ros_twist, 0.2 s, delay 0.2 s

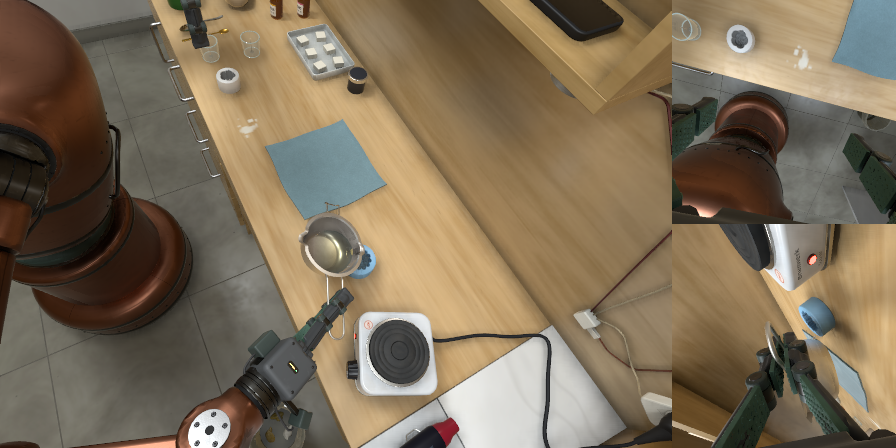R 551 -631 858, 88 37 -30, -38 19 -90, 3. L 501 -101 1030, 0 0 -100, 0 -100 0, 138. Camera 427 -725 1438, 28 35 -89, 89 -45 10

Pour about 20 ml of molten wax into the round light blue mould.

right_twist: {linear: {x: -0.068, y: 0.030, z: 0.020}, angular: {x: -0.20, y: -0.35, z: 0.00}}
right_gripper: {position: 0.000}
left_twist: {linear: {x: 0.000, y: 0.000, z: 0.000}, angular: {x: 0.00, y: 0.00, z: 0.00}}
left_gripper: {position: 0.138}
